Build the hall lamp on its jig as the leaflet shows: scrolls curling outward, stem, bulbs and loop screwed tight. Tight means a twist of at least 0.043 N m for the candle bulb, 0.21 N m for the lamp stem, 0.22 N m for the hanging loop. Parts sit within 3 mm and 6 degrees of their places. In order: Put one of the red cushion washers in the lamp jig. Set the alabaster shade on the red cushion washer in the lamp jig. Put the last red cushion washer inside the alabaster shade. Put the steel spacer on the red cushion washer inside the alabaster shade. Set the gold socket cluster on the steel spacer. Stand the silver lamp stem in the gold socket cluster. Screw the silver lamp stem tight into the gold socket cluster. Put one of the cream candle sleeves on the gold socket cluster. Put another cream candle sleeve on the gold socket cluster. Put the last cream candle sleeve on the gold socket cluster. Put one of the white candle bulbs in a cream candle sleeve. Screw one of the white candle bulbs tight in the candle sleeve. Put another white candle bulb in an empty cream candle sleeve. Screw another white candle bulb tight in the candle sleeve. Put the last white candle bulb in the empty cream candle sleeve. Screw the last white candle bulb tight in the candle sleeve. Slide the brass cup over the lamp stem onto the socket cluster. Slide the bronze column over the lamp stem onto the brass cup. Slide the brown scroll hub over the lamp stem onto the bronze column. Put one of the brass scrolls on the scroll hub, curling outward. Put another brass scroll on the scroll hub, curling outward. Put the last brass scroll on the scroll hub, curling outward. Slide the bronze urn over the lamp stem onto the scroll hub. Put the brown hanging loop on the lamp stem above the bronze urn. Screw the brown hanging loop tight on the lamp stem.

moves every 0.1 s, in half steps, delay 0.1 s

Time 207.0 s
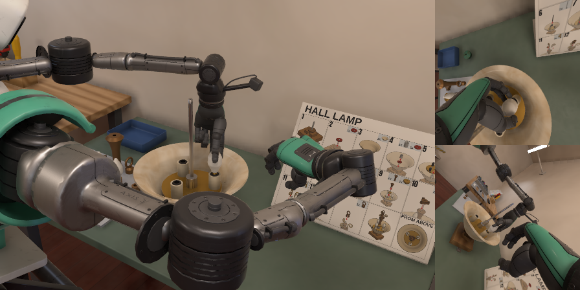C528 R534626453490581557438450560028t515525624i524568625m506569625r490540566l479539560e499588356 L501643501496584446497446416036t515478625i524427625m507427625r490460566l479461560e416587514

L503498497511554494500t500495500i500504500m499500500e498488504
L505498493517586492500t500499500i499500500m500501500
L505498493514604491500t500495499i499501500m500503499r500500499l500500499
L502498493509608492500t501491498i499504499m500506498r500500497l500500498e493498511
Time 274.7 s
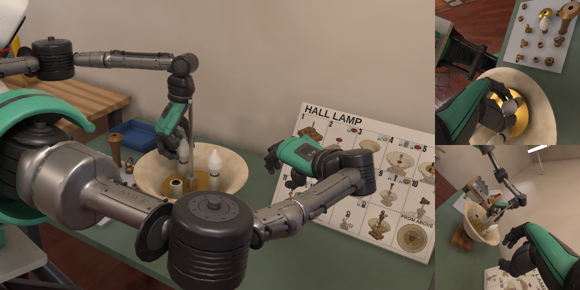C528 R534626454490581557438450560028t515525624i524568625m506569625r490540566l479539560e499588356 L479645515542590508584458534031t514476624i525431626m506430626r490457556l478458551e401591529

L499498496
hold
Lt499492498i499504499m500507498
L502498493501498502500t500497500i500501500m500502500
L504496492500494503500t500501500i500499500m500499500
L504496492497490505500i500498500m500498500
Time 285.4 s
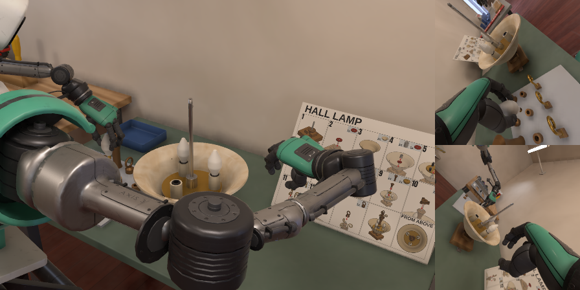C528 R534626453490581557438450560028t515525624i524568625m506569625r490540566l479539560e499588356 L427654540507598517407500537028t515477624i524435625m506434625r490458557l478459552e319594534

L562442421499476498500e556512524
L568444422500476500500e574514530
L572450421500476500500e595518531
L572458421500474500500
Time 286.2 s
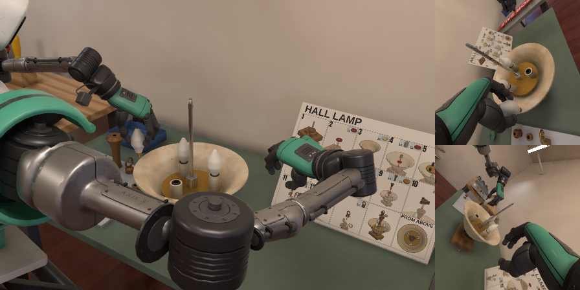C528 R534626454490581557438450560028t515525624i524568625m506569625r490540566l479539560e499588356 L455634508501599517400500502028t515477624i524435625m506434625r490458556l478458551e354601543

L577480430500468500500e642494475
L576494435502468499500e629498462
L570512446502470499500e607504457
L560526459500470500500
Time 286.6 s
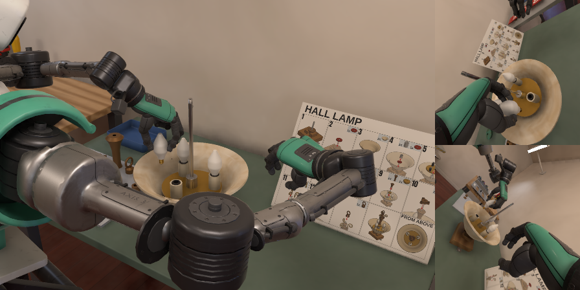C528 R534626453490581557438450560028t515525624i524568625m506569625r490540566l479539560e499588356 L471631493497598517402500480027t515477624i524435625m506434625r490458556l478458551e383601538

L540536476500476500500
L520536489500484497500
L506526498500492497500
hold
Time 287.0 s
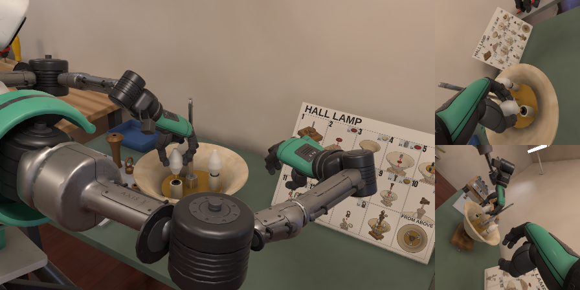C528 R534626453490581557438450560028t515525624i524568625m506569625r490540566l479539560e499588356 L478638489494598516407500464027t515477624i524435625m506434625r490458556l478458551e396603531

L498502501
hold
hold
L498498501497500500500
L497498505493500501500
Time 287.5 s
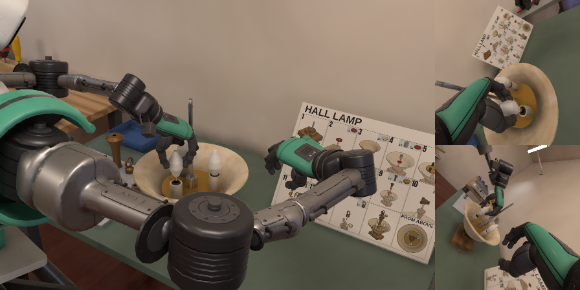C528 R534626453490581557438450560028t515525624i524568625m506569625r490540566l479539560e499588356 L478639489494598516407501464027t515477624i524435625m506434625r490458556l478458551e396604530

L497502505
L497508503
L497510500
L499510498
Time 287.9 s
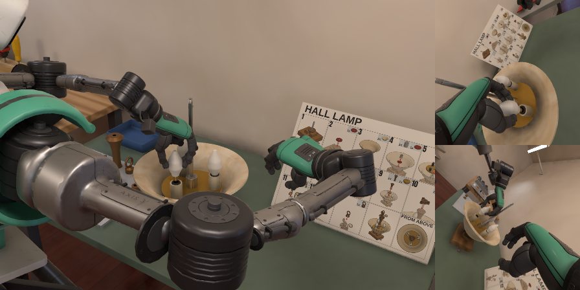C528 R534626454490581557438450560028t515525624i524568625m506569625r490540566l479539560e499588356 L478640489494599513407499464027t515477624i524435625m506434625r490458556l478458551e394605531

L500510500
L500512500
L499510498
hold
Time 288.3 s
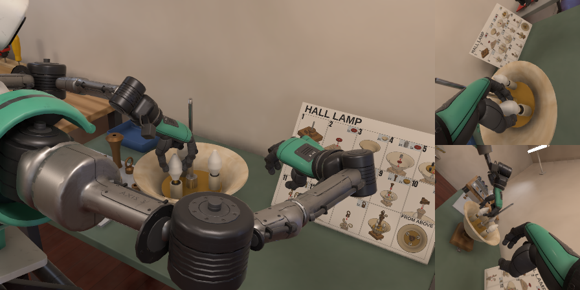C528 R534626453490581557438450560028t515525624i524568625m506569625r490540566l479539560e499588356 L478642489494599513407499464027t515477624i524435625m506434625r490458556l478458551e394606531

L498498501
hold
hold
hold
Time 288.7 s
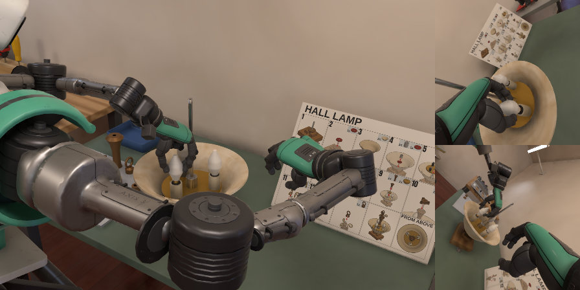C528 R534626453490581557438450560028t515525624i524568625m506569625r490540566l479539560e499588356 L478642489494599513407499464027t515477624i524435625m506434625r490458556l478458551e394606531

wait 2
L497498500501518502500
L497500500504542505500
L497500500503570513500
L497500500502590522500
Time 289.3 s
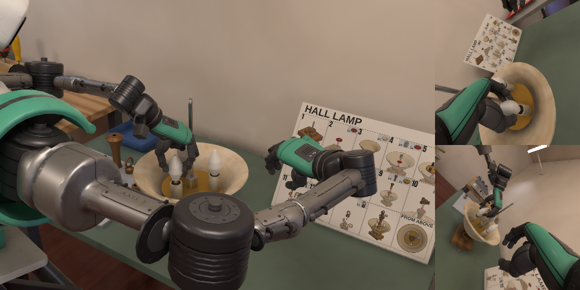C528 R534626453490581557438450560028t515525624i524568625m506569625r490540566l479539560e499588356 L478642489494599516401497484027t516476624i524435625m506434625r490458556l478458551e392606532

L498502501501600527500
L498502501501600530500i498509498m500505499r499499500
L497502500501602527500
L496504501503604523500
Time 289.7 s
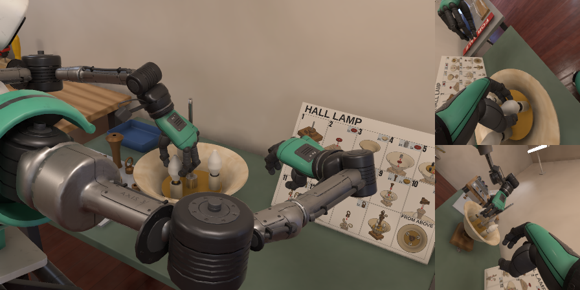C528 R534626453490581557438450560028t515525624i524568625m506569625r490540566l479539560e499588356 L477642489490597524417478552028t517477624i524434625m506434625r490457556l478458551e391602534

L494504502507604518500
L493504503510604512500
L494504505511606507500e533486481
L493504508508606504500e529484482
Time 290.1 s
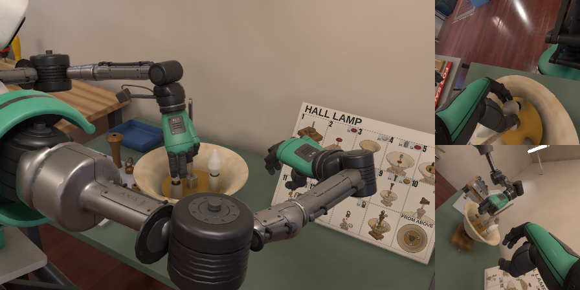C528 R534626453490581557438450560028t515525624i524568625m506569625r490540566l479539560e499588356 L477642488502595532479469593028t517478625i523434625m506434625r490457556l478458551e398600530

L496504511507606505500
L499504511506606508500t498486497i499508498
L500504510509604508500
L502504509511604507500e534460475
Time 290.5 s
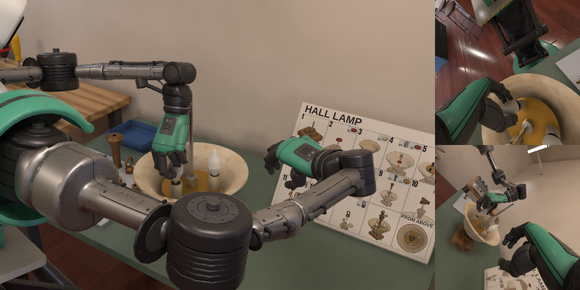C528 R534626453490581557437450560028t515525624i524568625m506569625r490540566l479539560e499588356 L476642489523594525550467580029t517477625i524434625m506433625r490457556l478458551e404598526

L502504509508606504500e527450483
L503504507506602501500e517450489
L503504507504586499500e512466493
L505504503503564497500e506480495
